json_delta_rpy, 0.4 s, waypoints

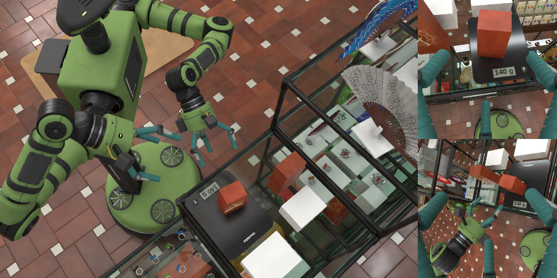R 301 -336 350, 80 5 -60, -11 -97 -22, 102. L 401 -246 145, 46 -65 -60, -53 -75 40, 102. Camera 445 -636 1077, -7 42 -90, 99 11 -3

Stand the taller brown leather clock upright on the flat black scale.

{"right": {"position": {"x": 97.0, "y": 23.0, "z": -55.9}, "rotation": {"roll": -4.7, "pitch": 1.6, "yaw": 18.2}}, "left": {"position": {"x": -37.3, "y": 84.0, "z": 33.5}, "rotation": {"roll": 0.5, "pitch": 0.5, "yaw": 5.6}}}
